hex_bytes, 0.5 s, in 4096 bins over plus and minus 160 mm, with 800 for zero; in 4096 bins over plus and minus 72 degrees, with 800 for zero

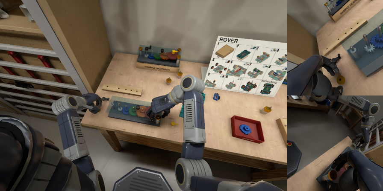R 72 600 291, 0 100 0, -99 0 -13, 34, tips 15 23 124, 23 71 126, 6 72 125, -10 40 65, -21 39 59. L -258 652 370, 0 100 0, -21 0 -98, 34, tips 15 -23 125, 24 -71 125, 6 -72 126, -10 -40 66, -21 -39 60. Base. Head 12 55. Camera 685, 0 82 57, 100 0 0

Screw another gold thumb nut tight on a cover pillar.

800800800800800800C387FF8428008007AA7F38037CC803800800800800800800800800800800800800A59800800800800800800800800800800800800800800800800800800800800
